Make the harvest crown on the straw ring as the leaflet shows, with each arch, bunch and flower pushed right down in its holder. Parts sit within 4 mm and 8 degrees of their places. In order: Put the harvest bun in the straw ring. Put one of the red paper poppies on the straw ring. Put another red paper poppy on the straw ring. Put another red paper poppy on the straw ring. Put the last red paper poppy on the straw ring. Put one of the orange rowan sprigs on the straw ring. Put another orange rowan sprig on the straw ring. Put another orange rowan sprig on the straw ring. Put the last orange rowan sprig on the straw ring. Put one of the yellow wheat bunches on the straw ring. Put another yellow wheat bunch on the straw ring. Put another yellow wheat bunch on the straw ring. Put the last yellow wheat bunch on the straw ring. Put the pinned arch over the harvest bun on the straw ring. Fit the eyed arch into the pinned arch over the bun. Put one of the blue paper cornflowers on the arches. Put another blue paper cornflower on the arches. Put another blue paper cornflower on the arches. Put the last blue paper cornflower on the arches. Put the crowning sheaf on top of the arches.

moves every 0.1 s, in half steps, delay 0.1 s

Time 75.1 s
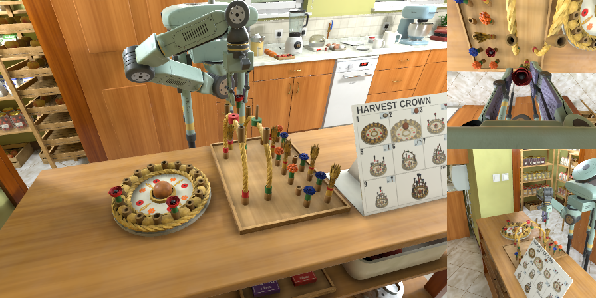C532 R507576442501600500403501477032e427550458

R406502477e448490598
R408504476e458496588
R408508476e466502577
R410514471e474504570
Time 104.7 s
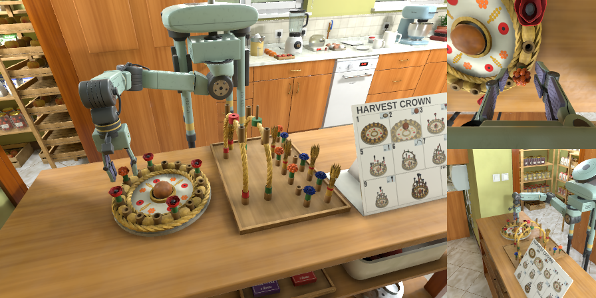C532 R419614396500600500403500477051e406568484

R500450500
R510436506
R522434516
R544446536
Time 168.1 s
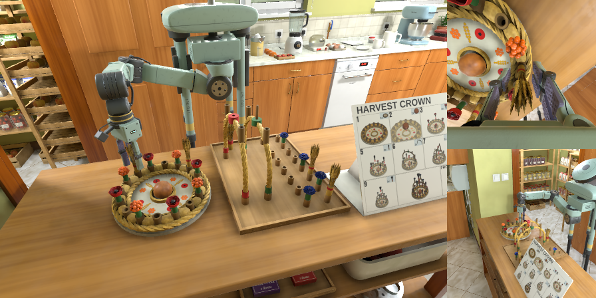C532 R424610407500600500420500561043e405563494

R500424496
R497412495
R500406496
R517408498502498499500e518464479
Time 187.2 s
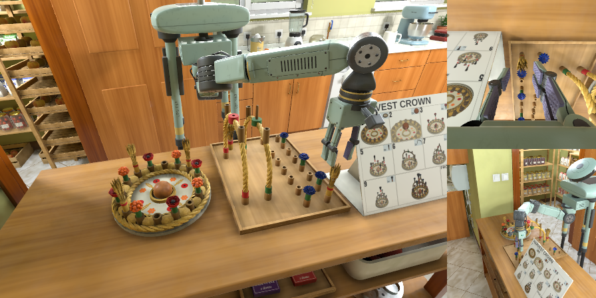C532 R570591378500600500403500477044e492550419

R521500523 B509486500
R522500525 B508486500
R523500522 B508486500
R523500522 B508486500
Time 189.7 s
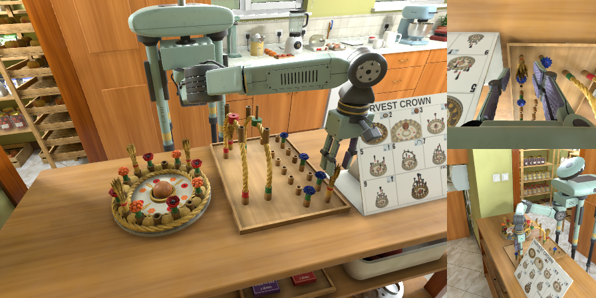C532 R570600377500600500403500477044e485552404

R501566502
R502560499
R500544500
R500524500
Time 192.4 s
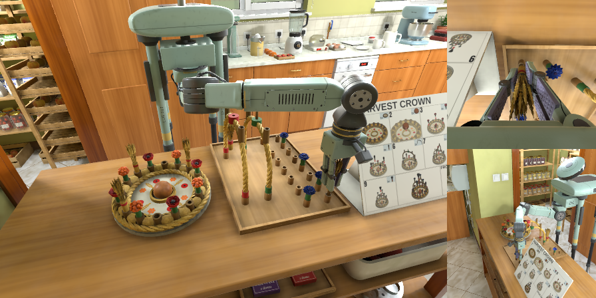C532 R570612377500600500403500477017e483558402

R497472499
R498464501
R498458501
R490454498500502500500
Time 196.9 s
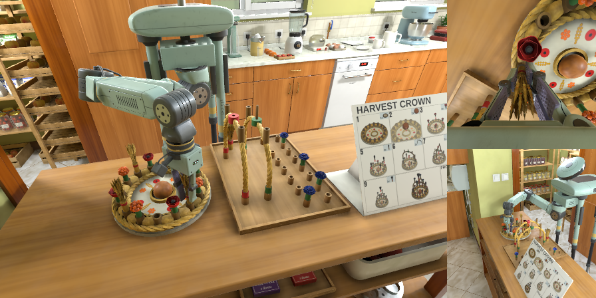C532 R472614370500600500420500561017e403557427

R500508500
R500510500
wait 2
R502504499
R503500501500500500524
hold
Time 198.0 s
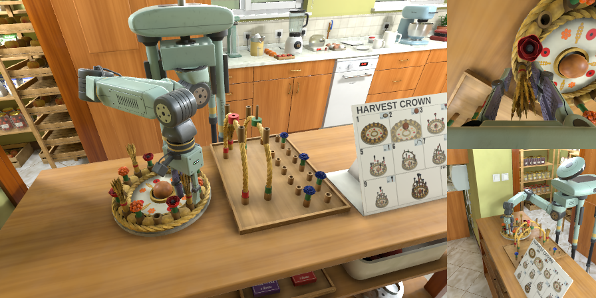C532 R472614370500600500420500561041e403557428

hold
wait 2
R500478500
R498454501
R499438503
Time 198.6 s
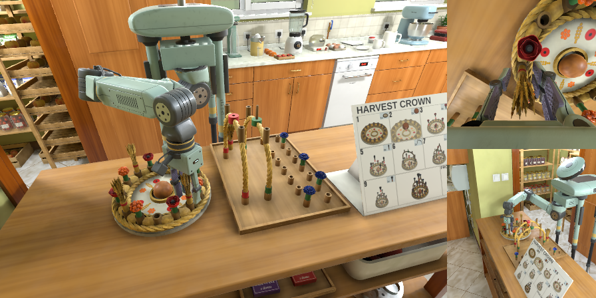C532 R472612370500600500420500561042e403556428

R503428501
R506418499
R505410497e521466498
R501408502
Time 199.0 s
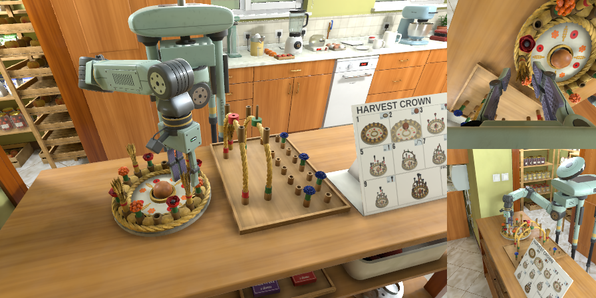C532 R473596370501600500420501561042e405549429

R502408508500496500504
R518414522501486502500
R537424535501478502500
R549442546500474500500
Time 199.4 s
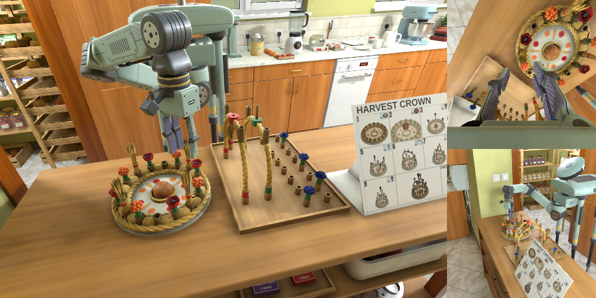C532 R474576372500600500418500557046e410541430

R555452552500470500500
R558458555500466500500
R561462551502466499500
R562468553502466499500
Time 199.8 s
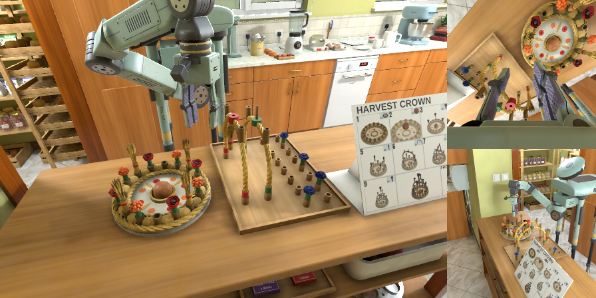C532 R486564383500600499407500537046e415535430

R564472557502466499500
R567478558500464500500
R567486555500466500500e544508463
R571494553502466499500e553522450
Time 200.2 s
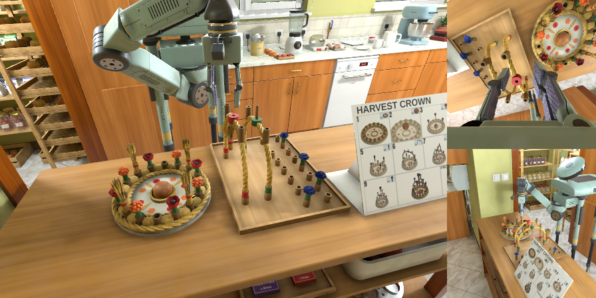C532 R500558396500600500401500511046e423531427

R572502550502466499500
R565516547500468500500
R557530544500472500500
R536546526502484499500
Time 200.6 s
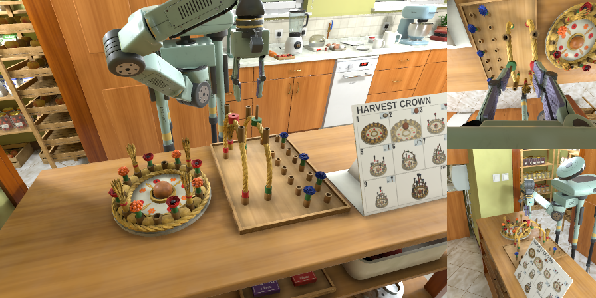C532 R516558407500600500401500485046e434534419

R518558509502494499500e501528481
R506556503
R501544502
R500522500
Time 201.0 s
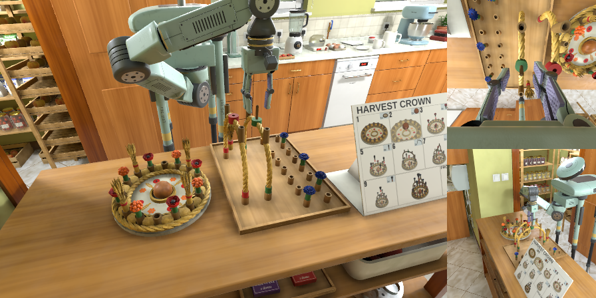C532 R521570411500600500403500477046e436538415

R500508500
hold
hold
R500518500500500500503
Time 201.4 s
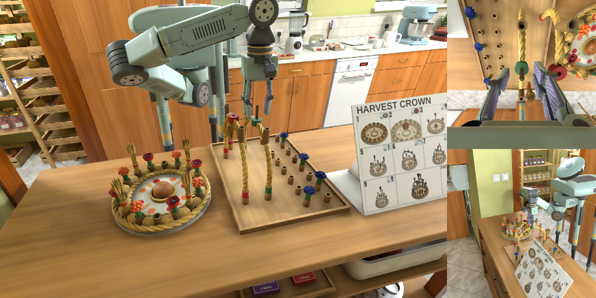C532 R521573411500600500403500478046e435539414

R500538500500500500503
R500544500500500500503
R500542500500500500495
R500532500
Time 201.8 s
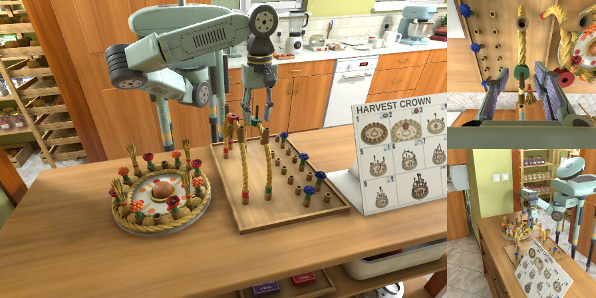C532 R521579411500600500403500477049e434542413

R502522499
R500512500500500500505
hold
R500500500
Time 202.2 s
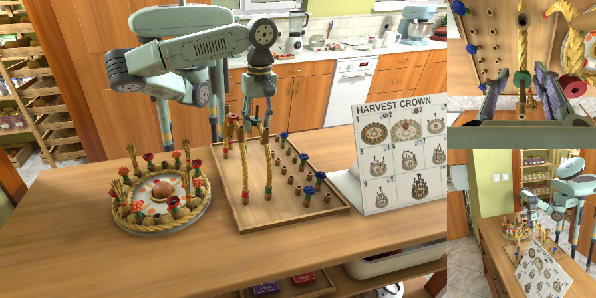C532 R521585411500600500403500477046e433544412

hold
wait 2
R500502500
R498504501500500500477
R498504501
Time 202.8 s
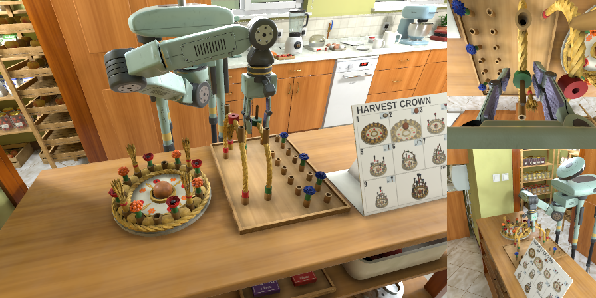C532 R521585411500600500403500477044e433544412

hold
hold
hold
hold
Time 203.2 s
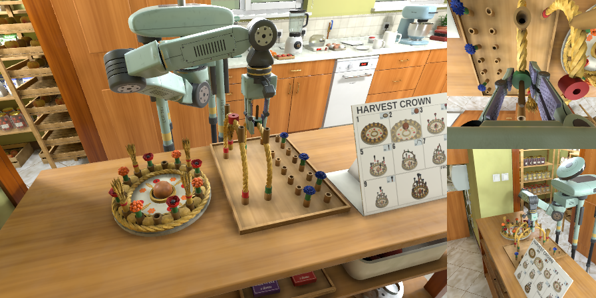C532 R521585411500600500403500478028e433544412

hold
R500500500500500500491
hold
hold
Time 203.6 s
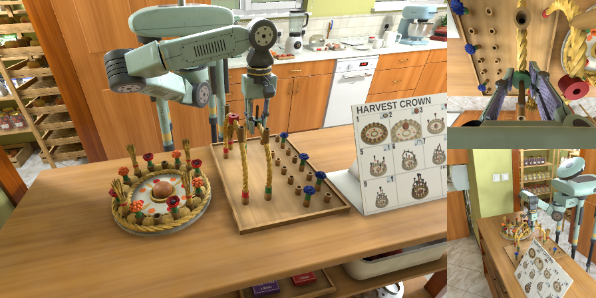C532 R521585411500600500403500478027e433544412

hold
hold
R502494499
R503488501
R500486500
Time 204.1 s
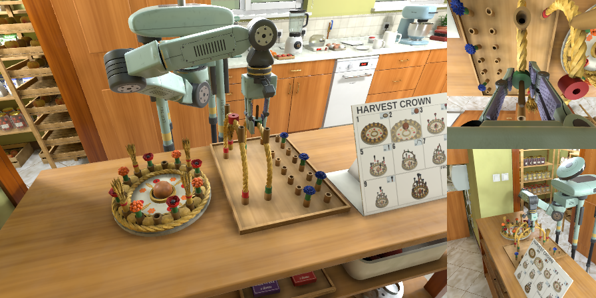C532 R521585411500600500403500478027e433544412

R497482499
R497478499
R500476500
R502472499
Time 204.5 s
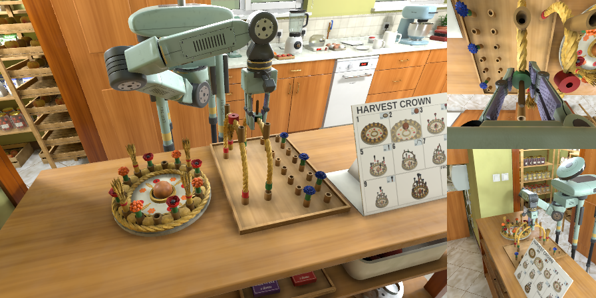C532 R521581411500600500403500477027e434542413

R501470502
R499470503
R500472500
R500482500
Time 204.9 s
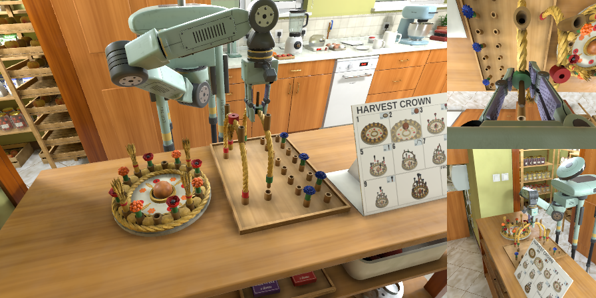C532 R521574411500600500403500478027e435539414

hold
hold
hold
R507480492500504500500e510496497
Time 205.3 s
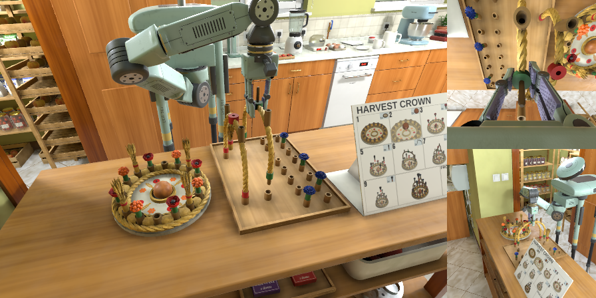C532 R521572411500600500403500478027e435538415

R514458484500512500500
R520450474500522500500e530480502
R521450466500530500500e538492491
R521460462500534500500
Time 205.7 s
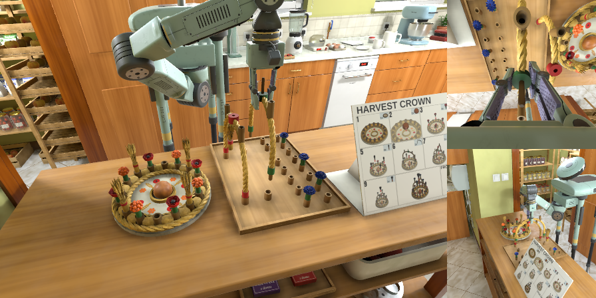C532 R524563407500600501401500490027e440536415

R522474461497534499500
R521482462497534499500
R517486459500536500500e527492499
R513490459500536500500e524502494
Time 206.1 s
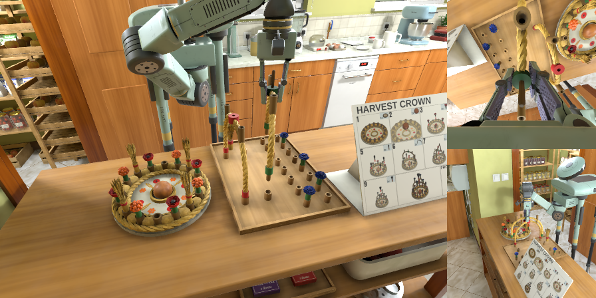C532 R529557398500600501401500517027e447532415

R510494463497534499500
R504492464497536499500e516500496
R498492462500536500500
R496496462500534500500e511504494
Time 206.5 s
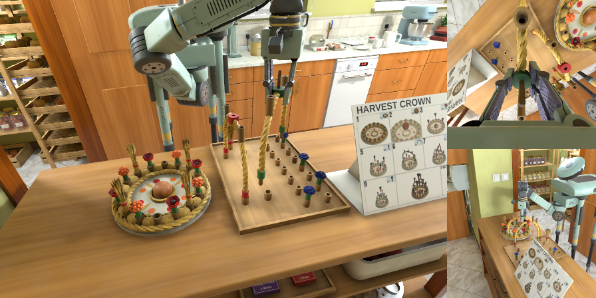C532 R530556390500600500410500543027e452532414

R493498461498536501500
R492498463500534500500
R489496463500536500500e505502497
R485496463498536501500
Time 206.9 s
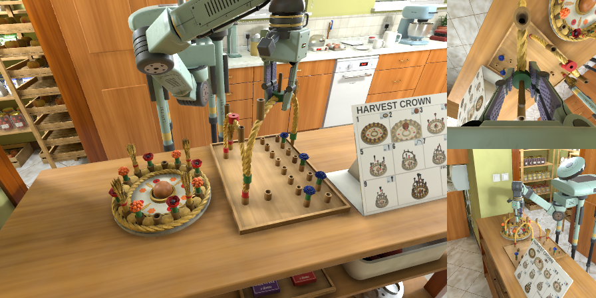C532 R529555381500600501425500566027e454532414

R483500464498534501500
R480500466500536500500e499504498
R478500467500536500500
R479500464500534500500
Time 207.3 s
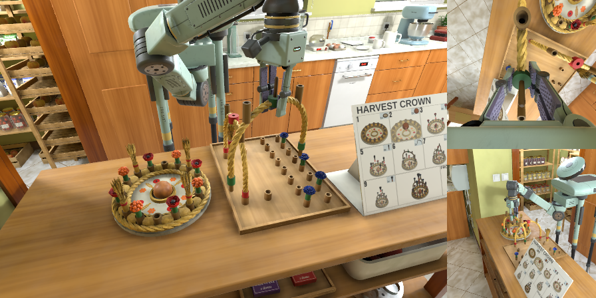C532 R525555373500600501445499584027e454533413

R480500466498532501500
R488500481498518501500
R497500495
R500500500
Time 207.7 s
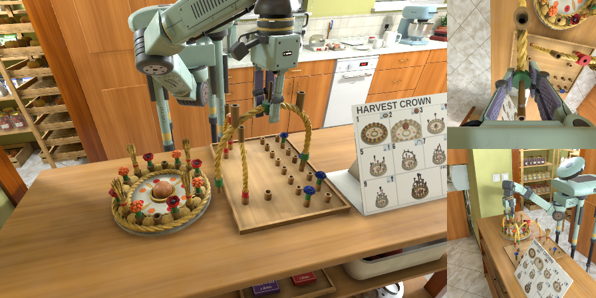C532 R521555368500600500462500592027e454533413

R500500500500500500500
B500500499
B500500490
B500500474
B500500457
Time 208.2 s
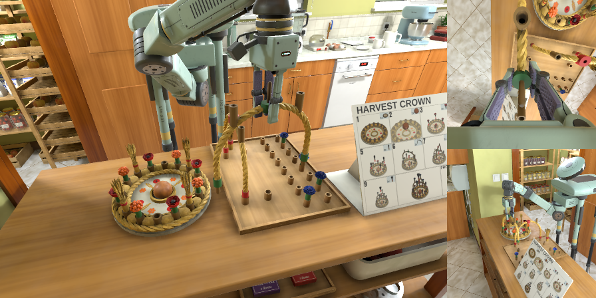C532 R520555367500600500463500593027e453532413

B500500446
B500500442
B500500446
B500500455
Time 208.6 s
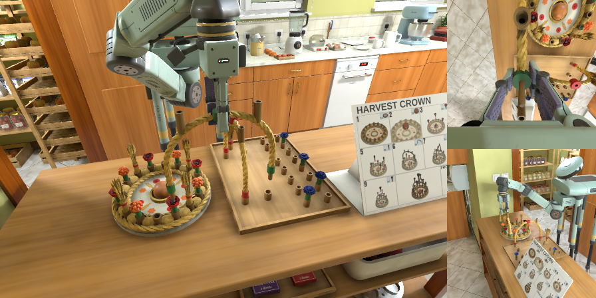C532 R492555359500600500477500597027e433533415

B500500471
B500500489
hold
hold
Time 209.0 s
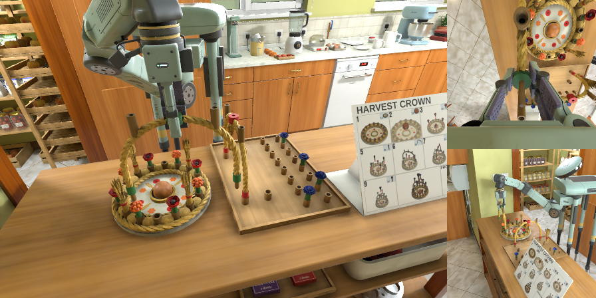C532 R474555356500600500487500599027e421533417

hold
hold
R475500500
R450500499
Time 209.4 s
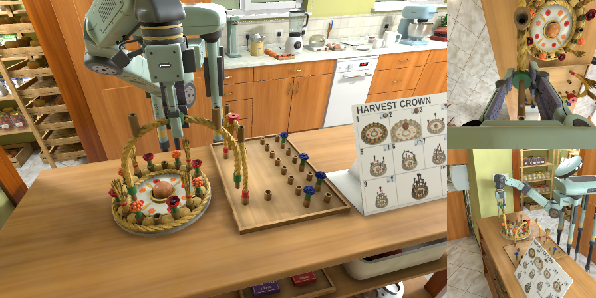C532 R475555356500600500486500599027e421532417

R431496498
R422492498
R427494516
R435498539500502500500e438506537
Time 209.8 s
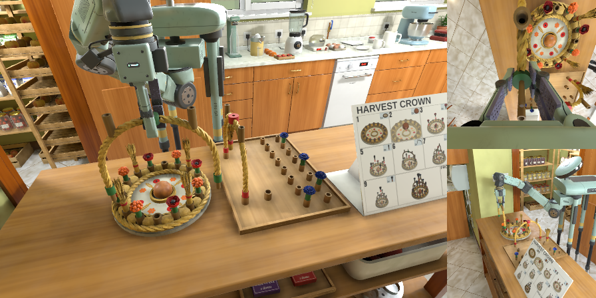C532 R461554355500600500486500599027e413533421

R454498563
R470498579
R480494587
R487494586
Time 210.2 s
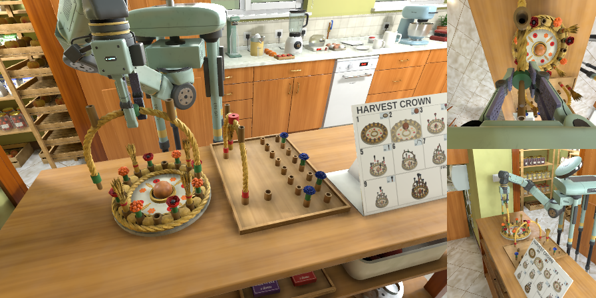C532 R450554368500600499487501599027e399533432

R490512580
R491536568
R496558543
R502570521e469536505
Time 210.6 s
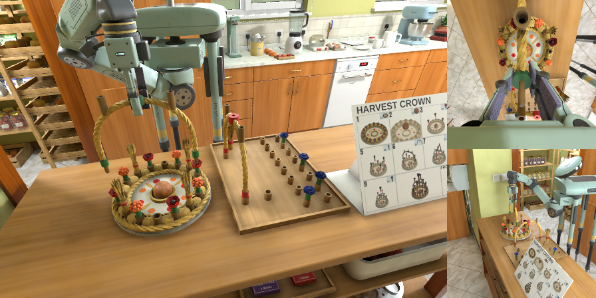C532 R447557385500600499487501599027e389534443

R506566506
R502554499502500499500
R500540500
R500528500
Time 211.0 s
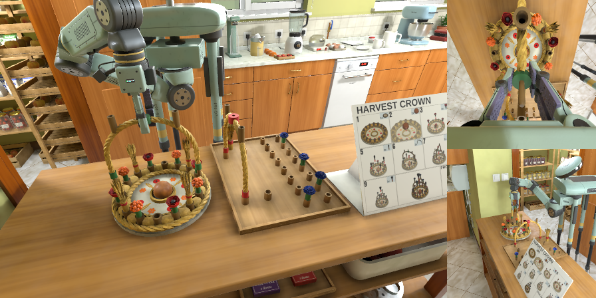C532 R447571388500600500487500599027e384540444

R500514500
hold
hold
R503502501
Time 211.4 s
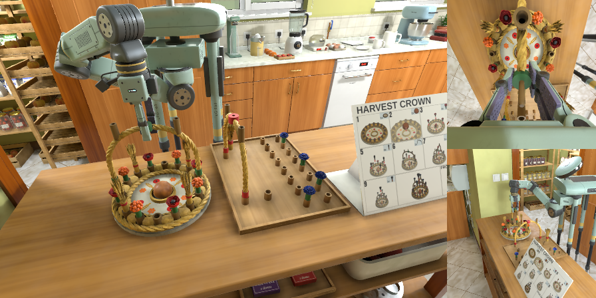C532 R447575388500600500487500599027e382542444

R504504500500498500500
R503504501
hold
hold
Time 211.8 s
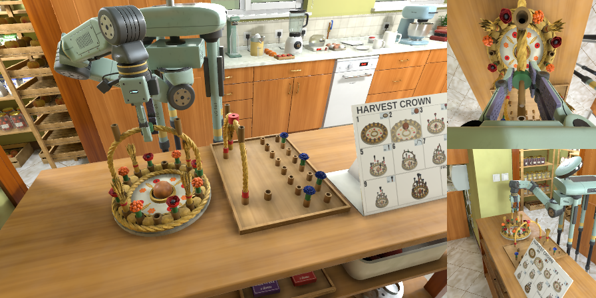C532 R448576388500600500486500599027e382542444

hold
R501502502
R501506502
R501510502
R500510500
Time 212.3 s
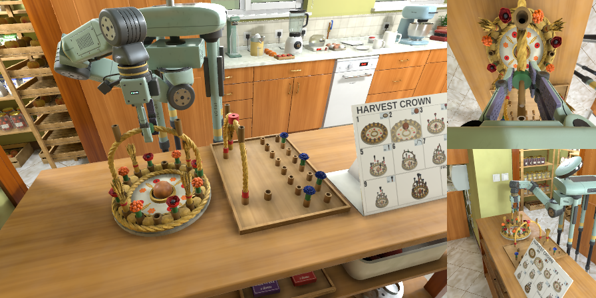C532 R448577388500600500486500599027e382542444

R500506500
hold
hold
R500498500502500499500
hold
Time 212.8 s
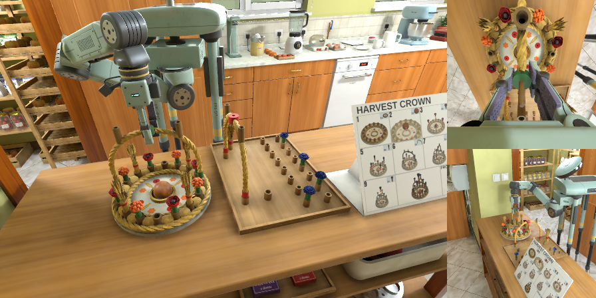C532 R448578388500600500487500599027e382543444

R500502500
R500508500
R500516500
R502518499
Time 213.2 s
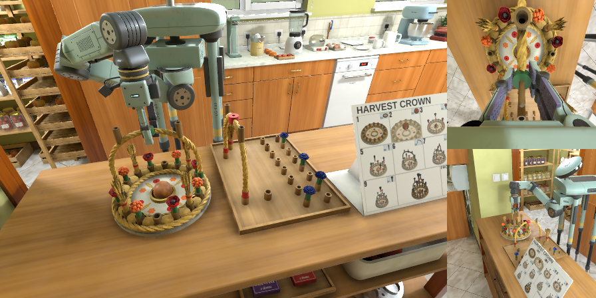C532 R448578388501600500487500599027e382543444

R502516499
R502514499
R500510500
R501508502
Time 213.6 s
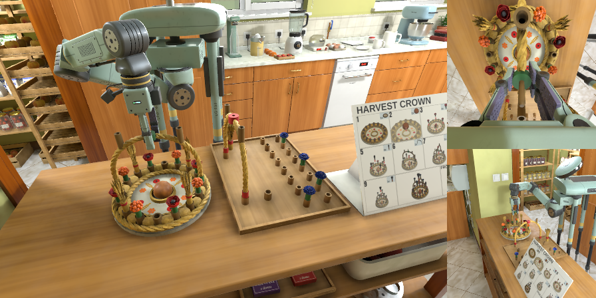C532 R448582388500600501487499599027e381544444

R503510501
R502512499
hold
hold
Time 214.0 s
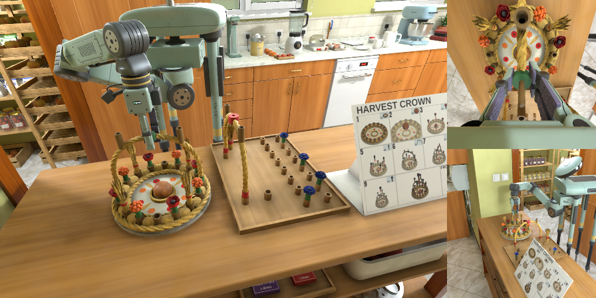C532 R448582388501600500487500599027e381544444

R500506500
R500502500500500500519
R501500502
hold
hold
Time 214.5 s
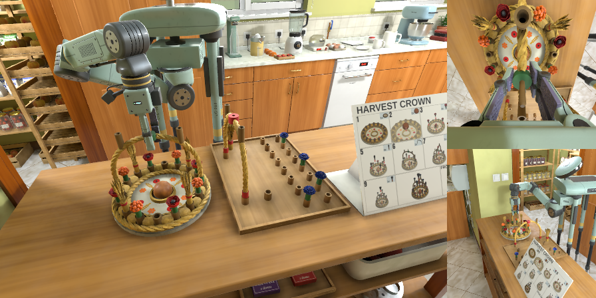C532 R448582388500600500487500599033e381544444

hold
hold
hold
hold
R500476500500488500500
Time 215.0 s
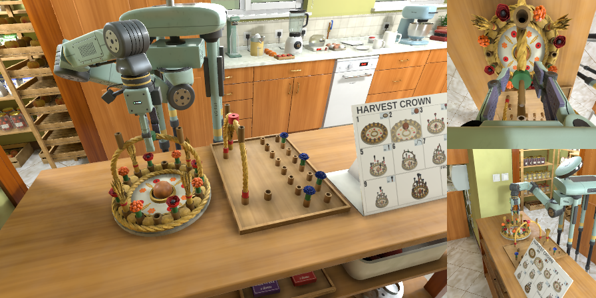C532 R448582388501600500487500599046e381544444

R500450500500476500504
R502432499500468500500e515490485
R502428499500464500506
R504430500500464500500
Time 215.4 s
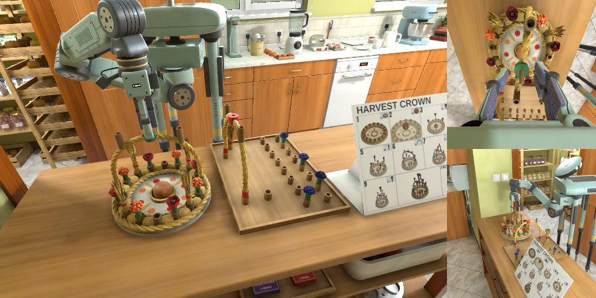C532 R449570388501600500468500595051e383543442

R510438502499464503500
R529460507499464503500
R546484514500464500500
R555496518500462500500
